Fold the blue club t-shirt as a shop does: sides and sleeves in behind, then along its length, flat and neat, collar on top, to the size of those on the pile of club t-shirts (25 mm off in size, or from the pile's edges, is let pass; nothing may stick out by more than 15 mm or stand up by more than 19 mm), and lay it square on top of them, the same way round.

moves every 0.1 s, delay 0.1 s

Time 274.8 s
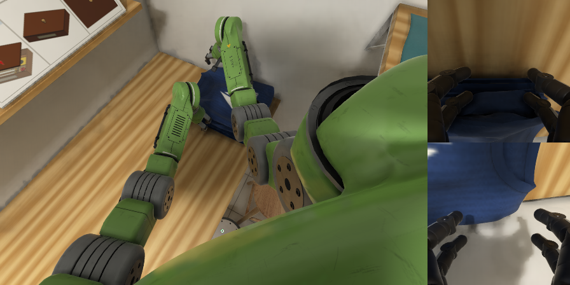C563 R513657428496590543412476542089t518447647i518553647m482552647r482448647e528617327 L484679371504596527412490546070t518543647i518457647m482457647r482543647e465616278

Re499501502 Lm500501500e501501502
hold
hold
R503507505498501499500t500507500i500496500m500496500r500503500
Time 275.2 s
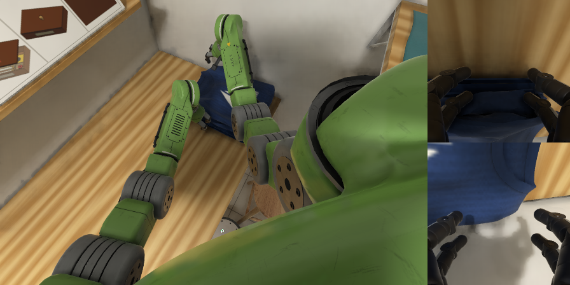C563 R513655428496590543412476542089t518447647i518553647m482552647r482448647e528617327 L484678371503596527412490546070t518543647i518457647m482457647r482543647e465616278

R507515512495501498500t500510500i500492500m500493500r500507500
R508516514494500497500t500513500i500488500m500488500r500511500 Lm500501500
R507515511494500498500t500508500i500488500m500488500r500511500
R505513507494501498500i500488500m500488500r500512500
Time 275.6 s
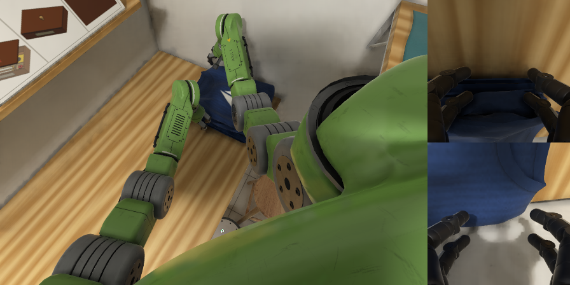C563 R515661433498593537412481544072t518457647i518546647m482546647r482454647e528611333 L484678371503596527412490546070t518543647i518457647m482457647r482543647e465616278

R504511504494501498500t500502500i500488500m500488500r500512500
R501509501t500507500i500495500m500495500r500505500
R500509498t500505500i500495500m500495500r500505500
R500509497500500500500t500505500r500504500
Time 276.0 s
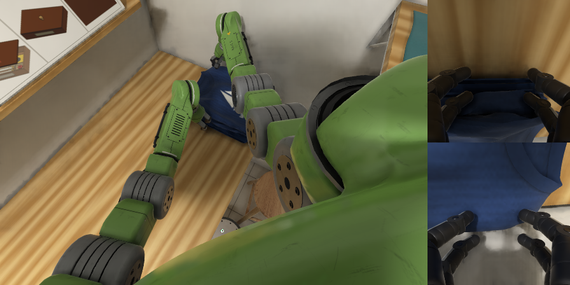C563 R517667435501596530412486546053t518463647i518533647m482533647r482466647e527603340 L484678371503596527412490546070t518543647i518457647m482457647r482543647e465616277

R500507498r500503499
R500506499t500509498i500488497m500488497r500512497 Lm500501500
R500505498t500515496i500479494m500478494r500521494
R500501498t500514496i500480494r500519495
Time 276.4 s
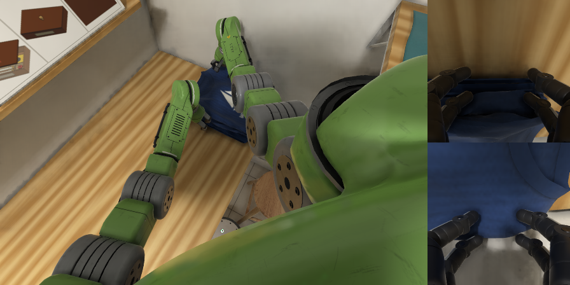C563 R517671435501596529412487546042t518470646i518528646m482528646r482472646e527602340 L484678371503596527412490546070t518543647i518457647m482457647r482543647e465616278

Rt500507499i500490498m500491498r500509498
Rt500502501i500499501m500499501r500501501
Rt500499502i500503503m500503503r500497503
R499499498t500499502i500504503m500503503r500496503
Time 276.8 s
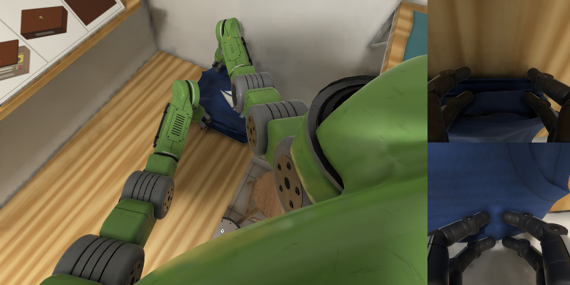C563 R517672435501596529412486546013t518482644i518511642m482512642r482488642e527603340 L484678371503596527412490546070t518543647i518457647m482457646r482543647e465616278

Rm500503502
hold
Ri500501501r500499501
hold
Ri500501501m500501501r500499501
Ri500502501
R500499496t500499501m500501501
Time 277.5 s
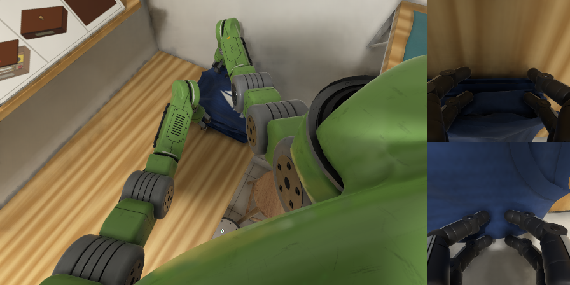C563 R517672435501596529412486546017t518481646i518515646m482516646r482483646e527602340 L484678371503596527412490546070t518543647i518457647m482457646r482543647e465616278

R499499495
R498499495
R498499495
R498500495
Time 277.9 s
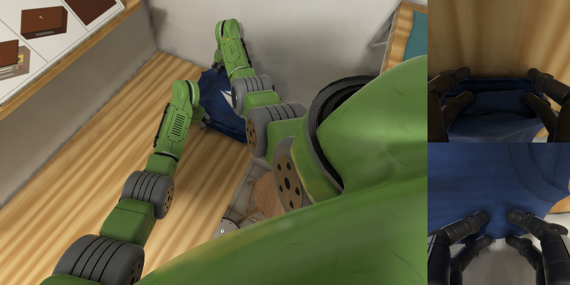C563 R516672434501596529412486546019t518481646i518516646m482516646r482483646e527604339 L484678371503596527412490546070t518543647i518457647m482457646r482543647e465616278

R498500495
R498500494
R498499494
R498499495
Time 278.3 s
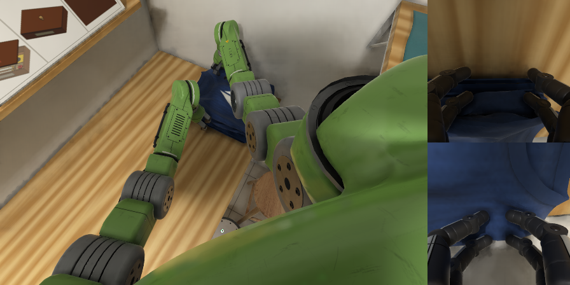C563 R516672433501596529412486546019t518481646i518516646m482516646r482483646e527606338 L484678371503596527412490546070t518543647i518457647m482457646r482543647e465616278

R498500495
Lm500502501
hold
hold
Lm500501500
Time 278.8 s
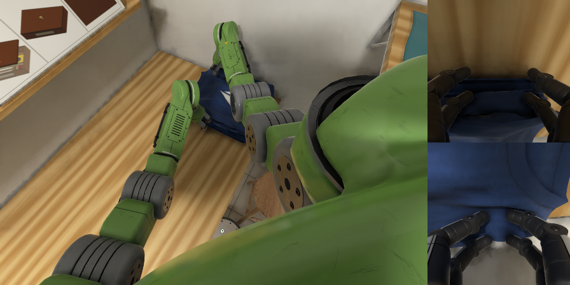C563 R515672432501596530412486546019t518481646i518516646m482516646r482483646e527608337 L484678371503596527412490546070t518543647i518457647m482457647r482543647e465616278

hold
Rt500499500i500502500m500502500r500498500
Rt500493501i500508501m500508501r500492501
Rt500487501i500515501m500515501r500486501
Rt500486500i500516500m500515500r500485500
Rt500488500i500511500
Rt500490500 Lm500500499
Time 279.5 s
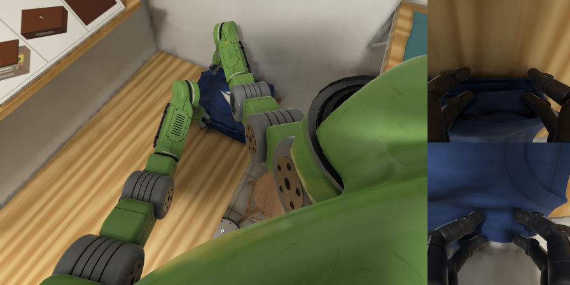C563 R515672432501596529412486546035t518474647i518526647m482526647r482474647e527607337 L484678371504596527412490546070t518543647i518457647m482457647r482543647e465616278

Rt501492500
Rt501493500m500501500
Rt501490500i500505500m500505500r500495500
hold
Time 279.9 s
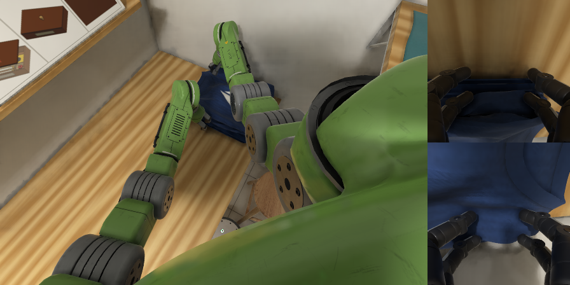C563 R515672432501596529412487546052t519465646i518533647m482533647r482466646e527607337 L484678371503596527412490546070t518543647i518457647m482457646r482543647e465616278

Rt500492501
hold
R501498498 L500499498
R501495498t500497500i500498500m500498500r500501500 L499499497m500500501
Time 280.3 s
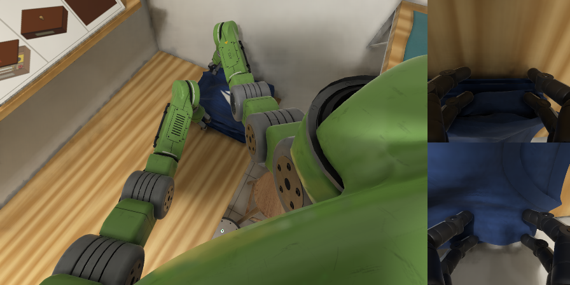C563 R515672432501596529412487546062t519459646i518538647m482538647r482462646e527607337 L484678371503596527412490546070t518543647i518457647m482457646r482543647e465616278

R500491498t500505500i500493499m500493499r500507499 L499499496
R500487498t500511499i500487498m500487498r500513498 L498498495
R500485497t500509500i500490499m500490499r500510499 L496497493
R499483497t500501500i500501500m500501500r500500501 L495498491
